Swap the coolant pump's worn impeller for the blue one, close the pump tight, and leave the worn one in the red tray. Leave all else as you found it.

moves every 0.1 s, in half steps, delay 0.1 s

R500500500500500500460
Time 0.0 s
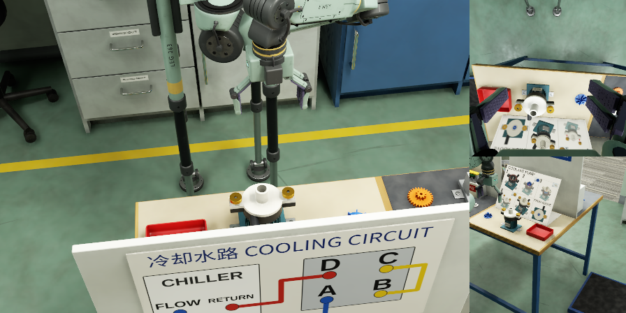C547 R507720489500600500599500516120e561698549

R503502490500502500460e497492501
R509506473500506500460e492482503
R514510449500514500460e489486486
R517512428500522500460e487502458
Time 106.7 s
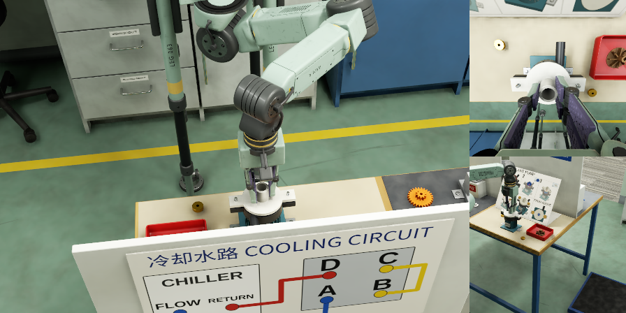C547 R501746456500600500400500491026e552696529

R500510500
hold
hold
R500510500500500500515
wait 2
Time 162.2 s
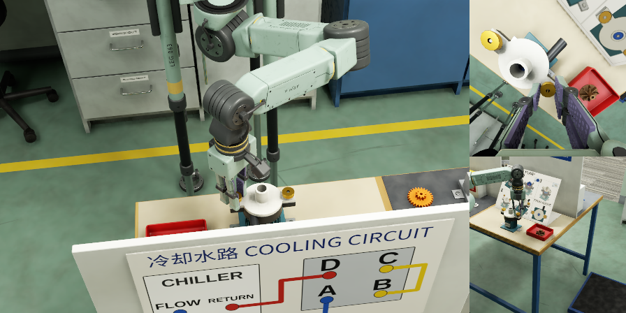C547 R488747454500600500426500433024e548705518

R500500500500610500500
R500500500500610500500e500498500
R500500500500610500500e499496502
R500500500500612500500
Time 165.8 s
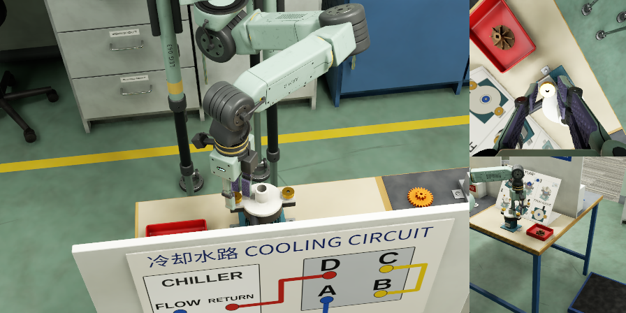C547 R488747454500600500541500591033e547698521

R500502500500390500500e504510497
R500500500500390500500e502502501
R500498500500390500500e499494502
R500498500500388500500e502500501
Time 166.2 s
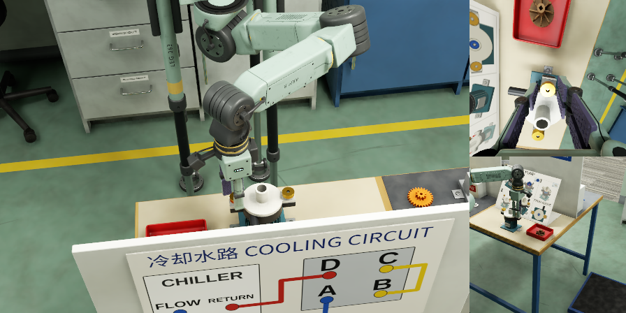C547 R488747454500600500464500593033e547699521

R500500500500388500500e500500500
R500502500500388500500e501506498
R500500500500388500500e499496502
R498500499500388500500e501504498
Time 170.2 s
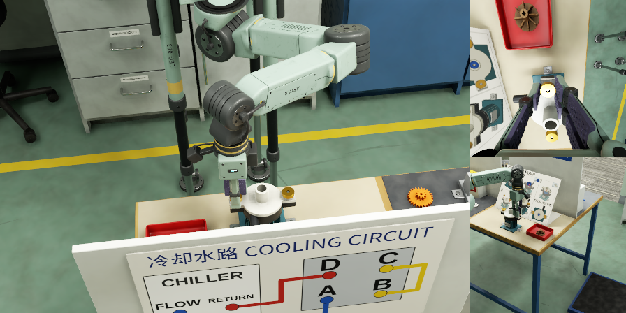C547 R487747454500600500509500600024e549708517

R502500501500608500500e500502500
R502498501500610500500e499496502
R502498501500612500500
R502498501500614500500e500498500
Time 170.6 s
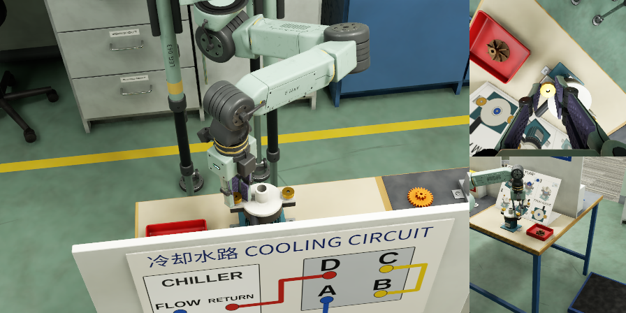C547 R487747454500600500577500563024e548707518

R502498501500610500500e499494502
R502498501500610500500
R502498501500604500500
R502498501500568500500
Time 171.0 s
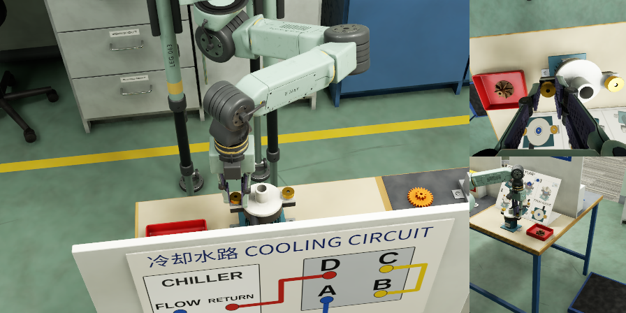C547 R487747454500600500600500490024e549708517

hold
R502498501500504500500
hold
R502498501500500500515
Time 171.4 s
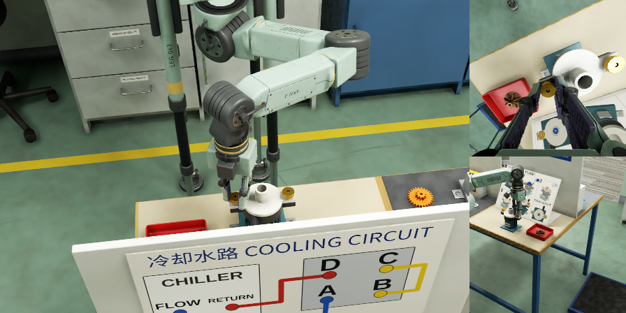C547 R487747454500600500595500470024e549710516

R500498500500498500510
R501498498500496500500
R500498500498492499500
R500502500500482500500
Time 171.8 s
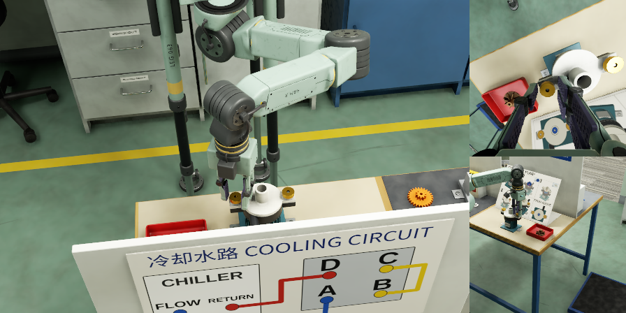C547 R488747454500600500596500471034e549710516

R500502500500448500500
R500500500500412500500
R500500500500392500500
R500498500500390500500e497462516
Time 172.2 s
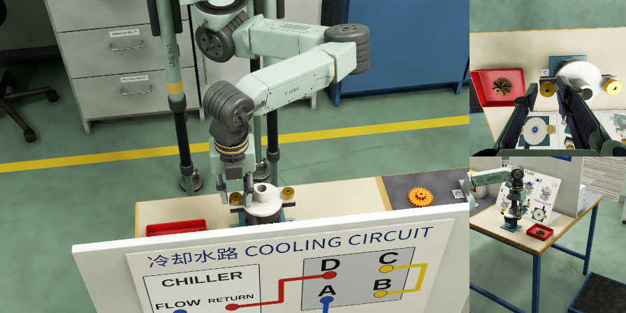C547 R488747454500600500599500515034e548707517

R501500498500388500500
R500498500500390500500
R500500500500388500500
R500500500500388500500e500492504
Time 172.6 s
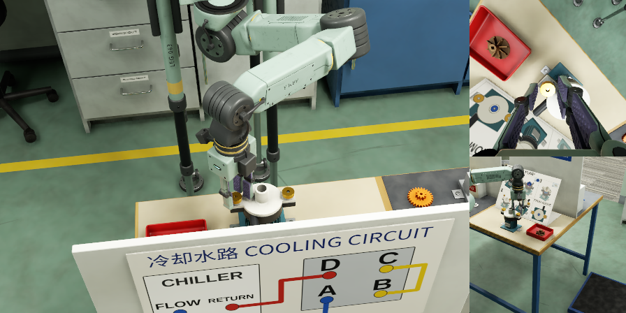C547 R488747454500600500558500581034e547700520

R500500500499390502500
R500500500499390502500e503506499
R500498500500388500500e499498502
R500500500500390500500e502510496
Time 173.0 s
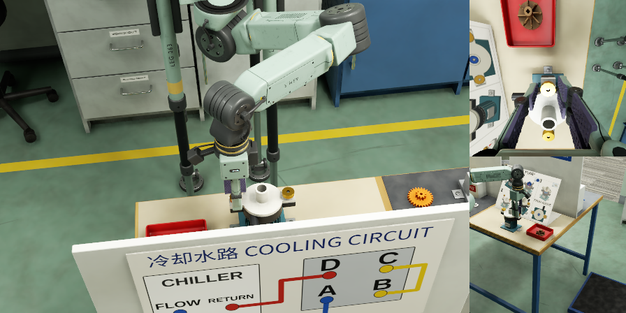C547 R488747454500600500482500598034e547698521

R500500500500390500500e500500500
R499500502500390500500e501502498
R500500500500390500500e500498500
R500500500500390500500e499494502
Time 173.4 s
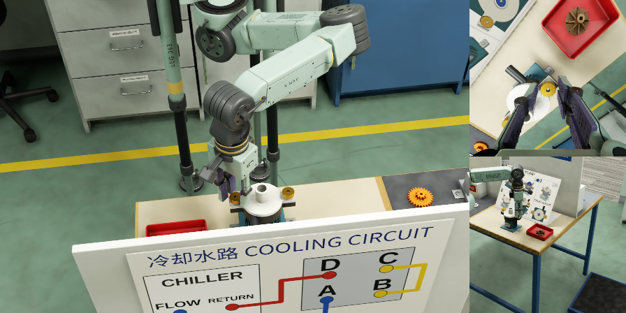C547 R488747454500600500417500556034e547698521

R500500500500390500500e500500500
R499498502500392500500e498500499
R500500500500390500500e499504497
R500500500500388500500e497494501
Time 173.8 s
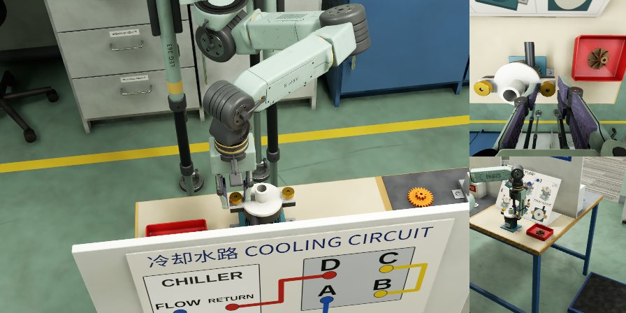C547 R488747454500600500402500481034e547698521

R500500500500388500500e501504498
R500500500500388500500e500498500
R500500500500390500500e502508496
R500500500500390500500e500500500
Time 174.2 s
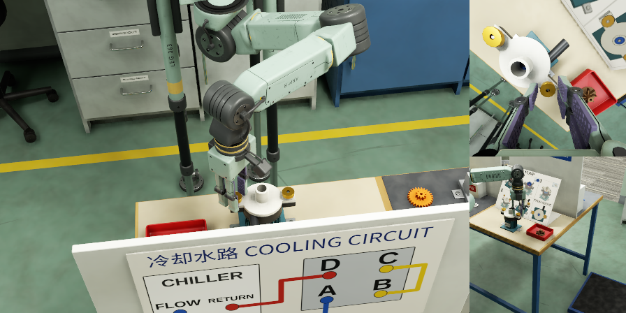C547 R488747454500600500446500416034e547698521

R500502500500390500500e498492504
R501500498500396500500e498498499
R500498500500432500500
R500500500500474500500
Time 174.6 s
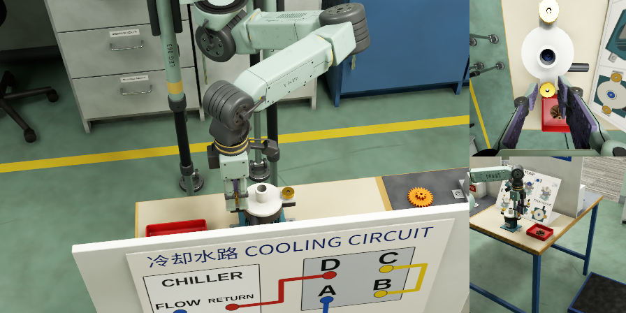C547 R488747454500600500517500401034e547698521

hold
hold
R500500500500502500481
R500500500500504500500
R500500500500508500500
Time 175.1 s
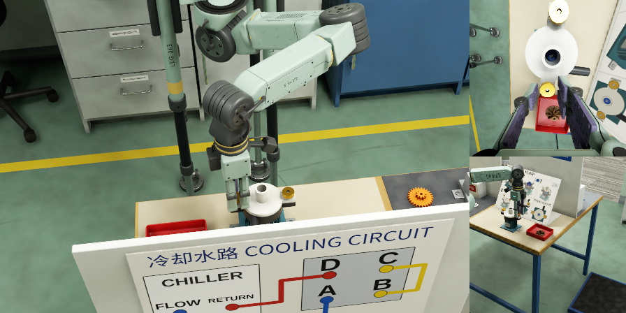C547 R488747454500600500521500402034e547698521

R500500500500518500500
R500500500500552500500
R500502500500586500500
R500502500500606500500e508542484
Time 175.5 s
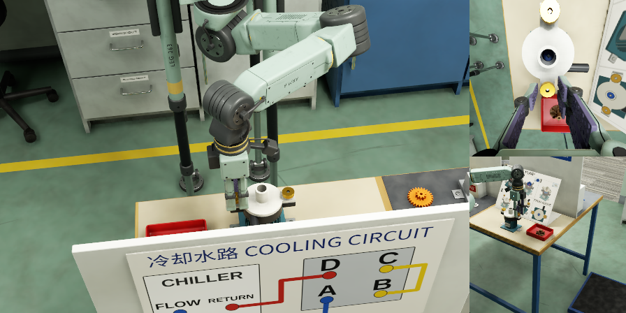C547 R488747454500600500504500400032e547699520

R500502500500612500500
R500502500500612500500
R500502500500610500500e499506497
R500502500500610500500
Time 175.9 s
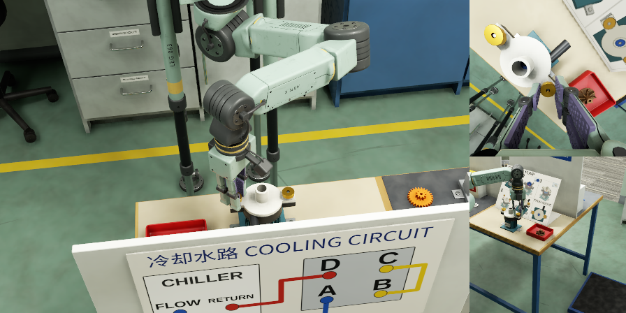C547 R488747454500600500432500426024e549707517

R500502500500610500500e501506498
R500502500500610500500e500498500
R500504500500612500500
R500502500500610500500e500500500
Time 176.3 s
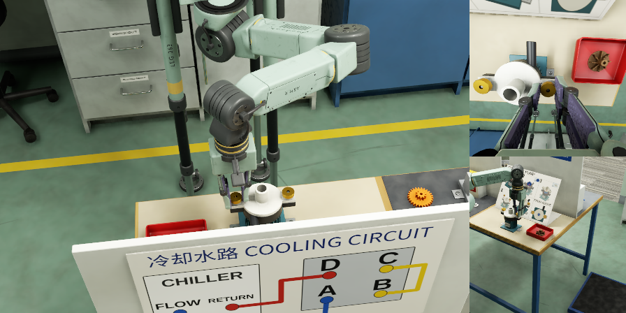C547 R488747454500600500400500496024e549707517

R500502500500612500500e499494502
R500502500500612500500
R500504500500610500500e499496502
R500502500500612500500
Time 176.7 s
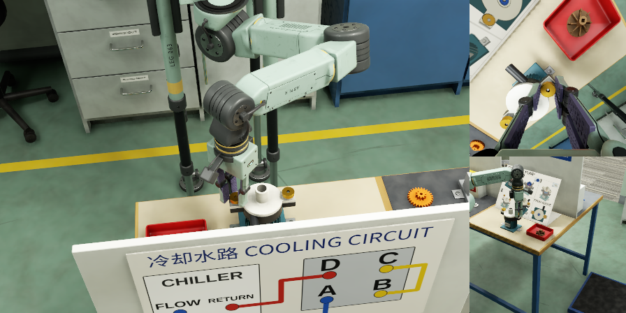C547 R488747454500600500427500569024e549708517

R502502501500610500500e501504498
R502502501500612500500e501496503
R501502503500612500500
R502502501500612500500e500500500
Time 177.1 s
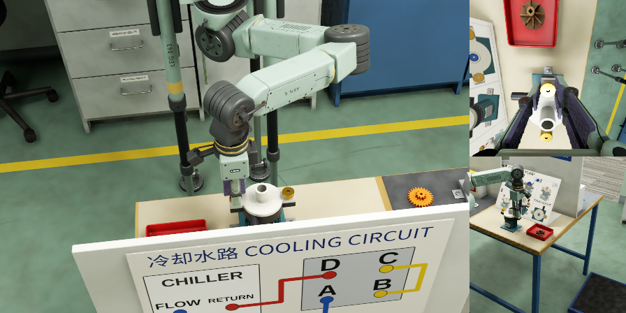C547 R487747454500600500498500600024e548707517

R502502501500612500500e501496503
R502502501498610499500
R502502501498610499500e501498503
R502502501500612500500e501498503
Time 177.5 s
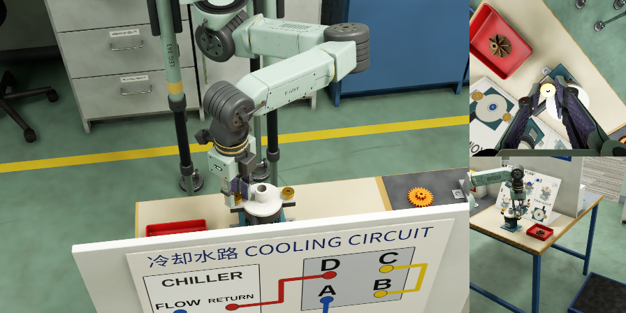C547 R487747454500600500570500571024e548708517

R502502501500612500500e501506498
R502502501500610500500e501496503
R502502501500604500500
R502502501500566500500
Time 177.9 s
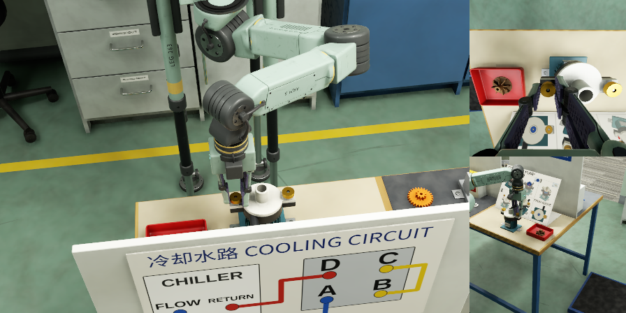C547 R487747454500600500600500499024e548707517

R501502498500528500500
hold
hold
R500502500500498500515
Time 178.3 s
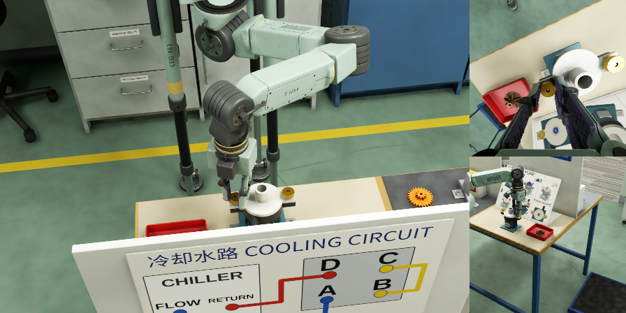C547 R487747454500600500595500469024e549708517

R500502500500496500509
R501502498500492500500
R501502498500480500500
R501502498500446500500
R500500500500412500500
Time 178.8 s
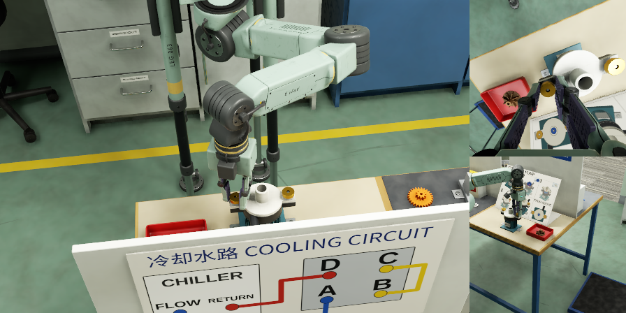C547 R487747454500600500597500475028e549708517

R499498502500394500500
R500498500500388500500e493460514
R500500500500390500500
R500500500500390500500e497480510
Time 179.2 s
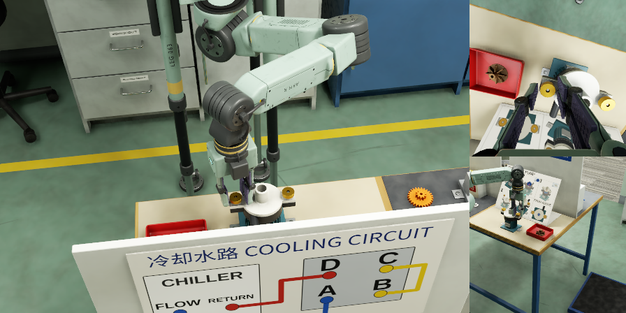C547 R487747454500600500590500544033e548702519

R500500500500388500500e500494504
R500500500500388500500e499494502
R500500500500388500500e502502501
R500500500500390500500
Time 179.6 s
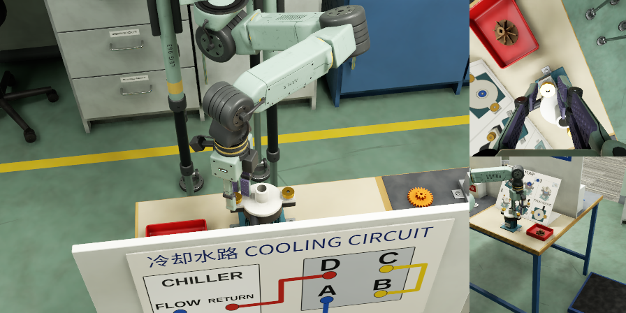C547 R488747454500600500531500595033e547698521

R500500500500390500500e502504501
R500498500500390500500e501498503
R500500500500390500500e504504502
R502500501500390500500e500498500
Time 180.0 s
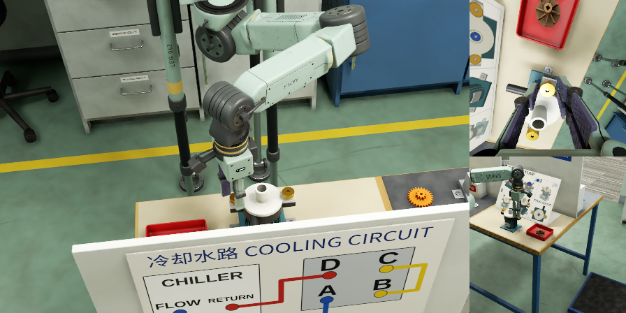C547 R487747454500600500454500589033e547698521

R502500501500390500500e503506499
R500500500500390500500e499502497
R500500500500390500500e497496501
R500500500500392500500e500500500
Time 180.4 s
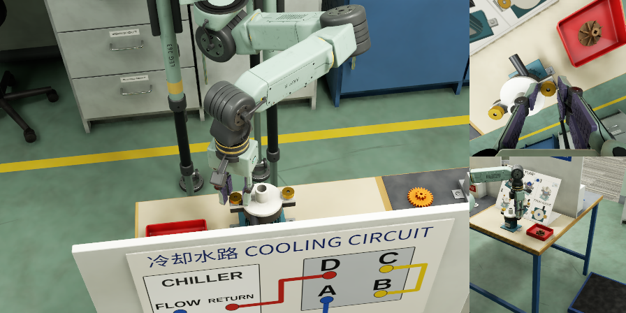C547 R488747454500600500404500529033e547699521

R500500500500388500500
R498500499500390500500e499502497
R500500500501388498500e499500497
R500500500500390500500e503512495
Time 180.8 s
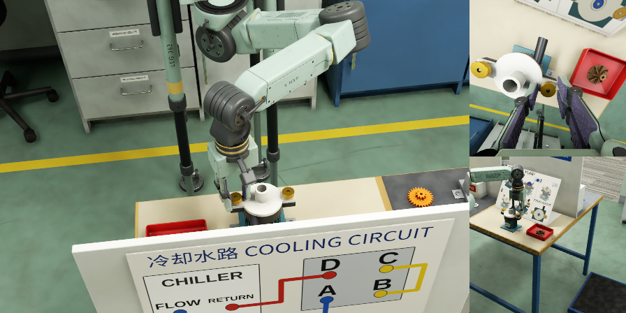C547 R488747454500600500412500452033e547698521

R500498500500390500500e500500500
R500500500500388500500e500502500
R501500498500388500500e499496502
R500500500500398500500
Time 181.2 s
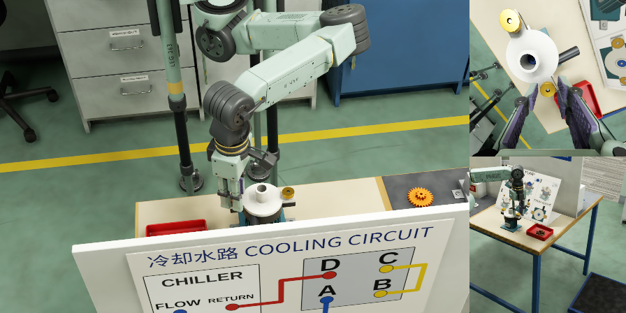C547 R488747454500600500473500404033e547698521

R500500500500434500500
hold
hold
hold
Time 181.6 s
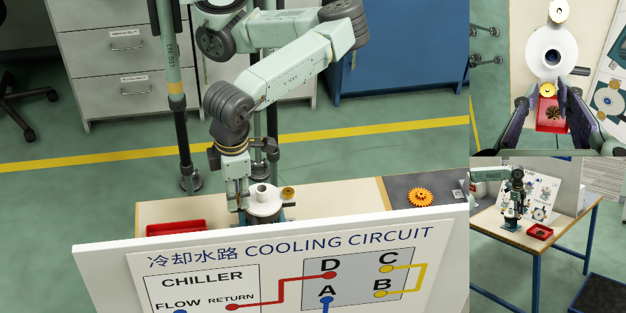C547 R488747454500600500522500402033e547696522

R499500502500502500481
hold
R500500500500506500500
R501500498500518500500
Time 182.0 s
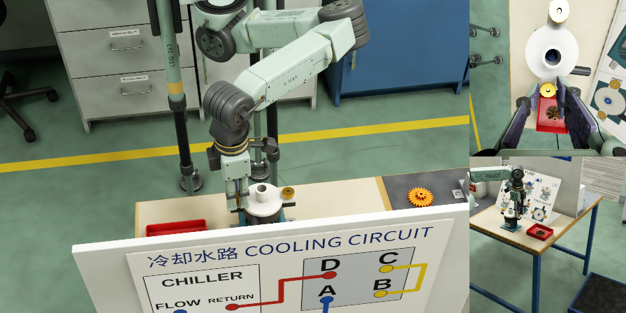C547 R488747454500600500521500402026e547696522

R501500498500552500500
R500500500500586500500e509536486
R500500500500604500500
R500500500500608500500
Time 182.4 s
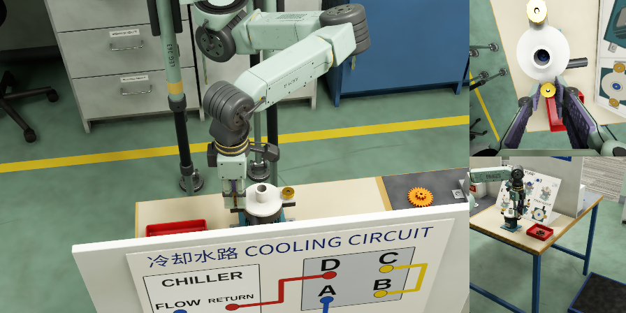C547 R488747454500600500487500401024e547700520

R500500500500608500500
R500500500500608500500
R500500500500610500500e501514494
R500500500500610500500e499504497
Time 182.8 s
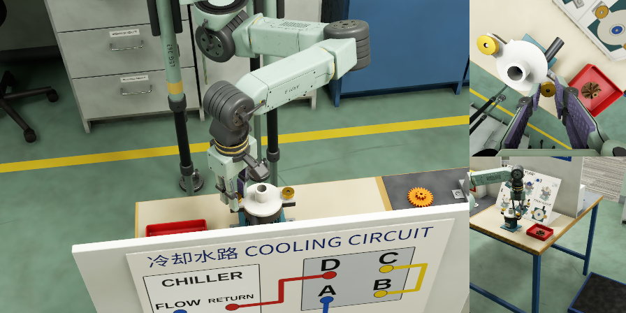C547 R488747454500600500422500438024e549706518

R500500500500606500500
R500500500500606500500e499494502
R500500500500608500500
R500500500500610500500e499502497
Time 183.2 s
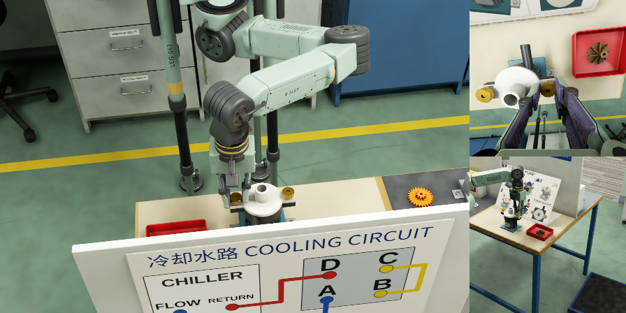C547 R488747454500600500401500511024e549707517

R500500500500608500500e499496502
R500500500500606500500
R502502501500608500500e500498500
R502502501500608500500e499494502
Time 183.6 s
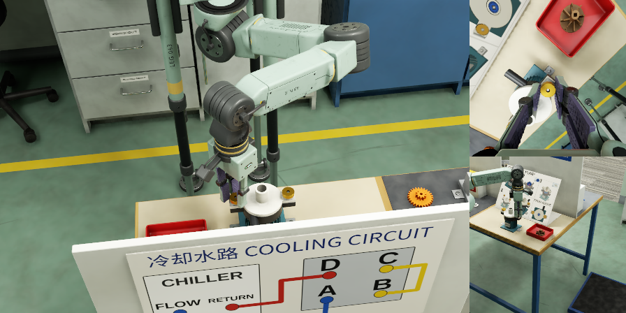C547 R488747454500600500437500578024e549707517

R502502501500608500500
R502502501500608500500e501498503
R502502501500608500500
R502502501500606500500e499502497
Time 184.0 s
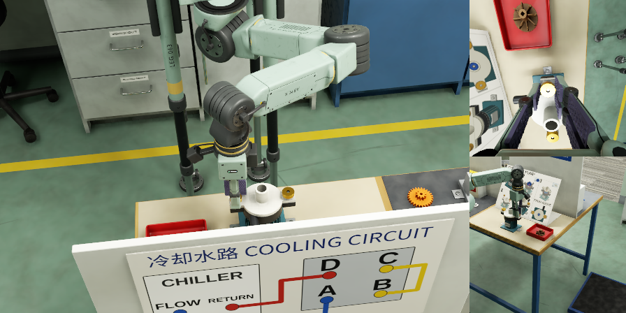C547 R487747454500600500510500599024e549707517

R502500501500608500500e500492504
R502500501498608499500
R502500501498606499500e500500500
R503502499500604500500e501496503
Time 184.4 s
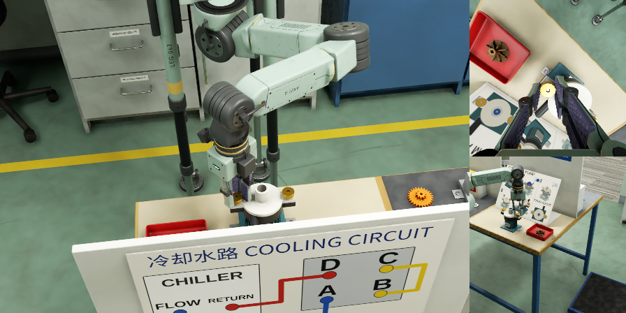C547 R487747454500600500577500564024e548707517

R503500499500588500500
R503500499500568500500
R502500501500558500500
R502500501500552500500
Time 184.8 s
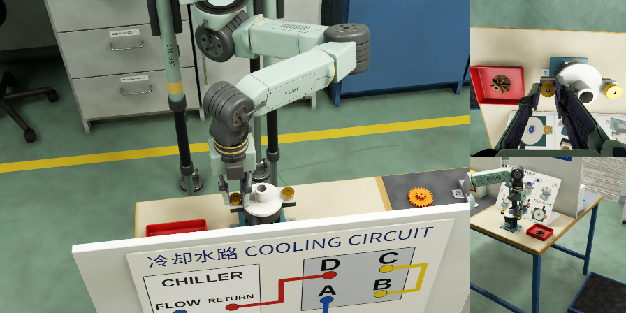C547 R487747454500600500600500507024e549708517

R502500501500532500500
R503500499500514500500
hold
hold
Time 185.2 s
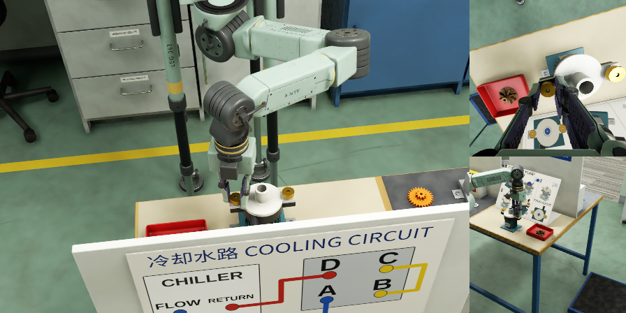C547 R487747454500600500599500483024e549710516

R503500499500544500500e498478508
R501500498500580500500
R501500498498564499500
R501500498498528499500
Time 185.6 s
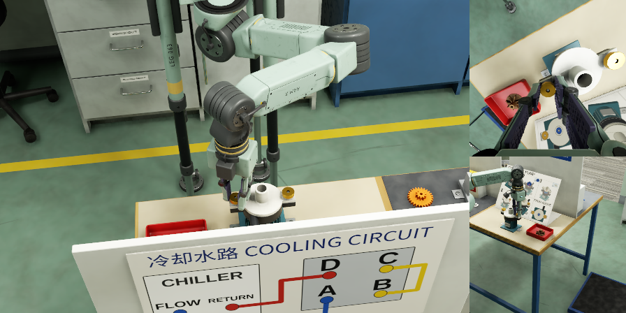C547 R487747454500600500590501457024e549708517

hold
hold
R501500498500500500515
R501500498500498500509
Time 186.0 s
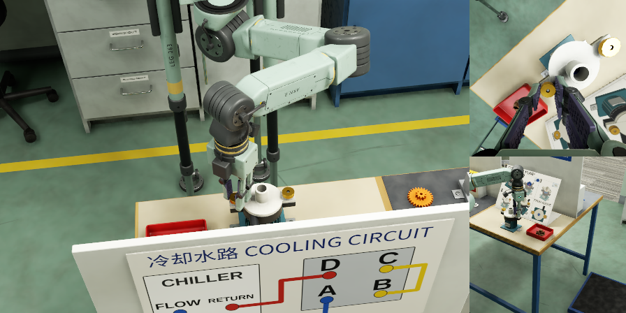C547 R488747454500600500584500446024e549709517

R501500498500492500500
R500500500500482500500
R500500500500446500500
R500500500500410500500
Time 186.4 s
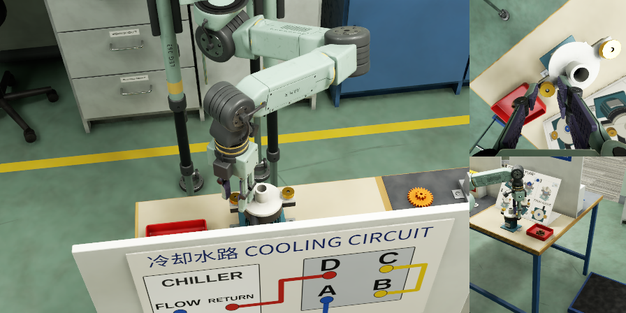C547 R488747454500600500588500452033e549708517

R500500500500392500500e497462516
R500500500500390500500
R500500500500388500500
R500500500500386500500
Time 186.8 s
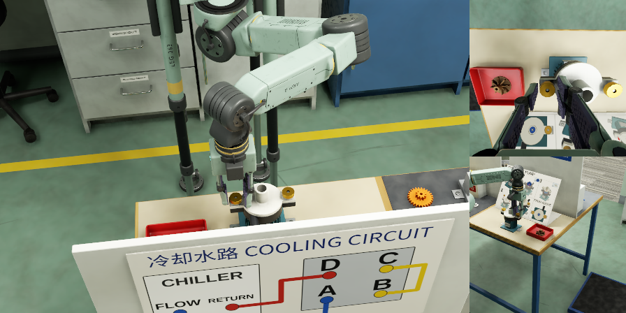C547 R488747454500600500598500520033e548702520

R500500500500386500500e498492504
R500498500500386500500
R500500500500388500500e503506499
R500500500500388500500
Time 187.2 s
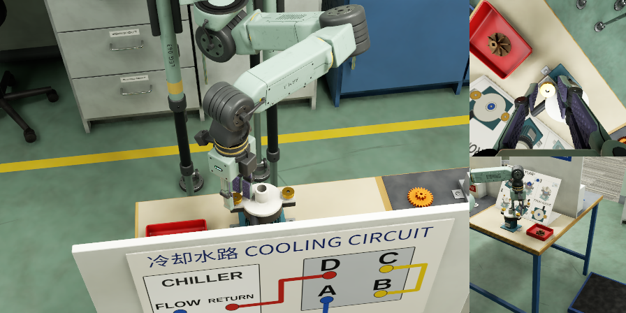C547 R488748454500600500553500585033e547698521

R500502500500390500500e504510497
R500500500500390500500e500500500
R500500500500388500500e503504499
R500498500500386500500e500498500
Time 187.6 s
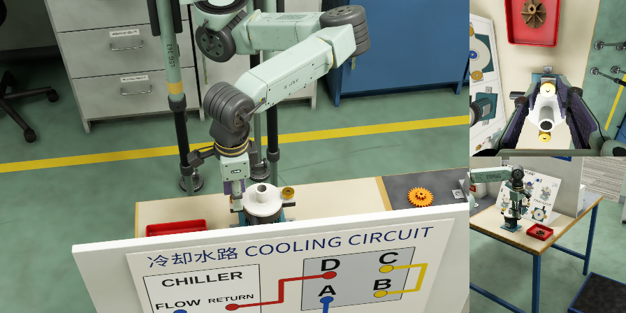C547 R488748454500600500476500597033e547699521

R499500502500386500500e501506498
R500500500500394500500e501506498
R500500500500434500500
R500500500500474500500
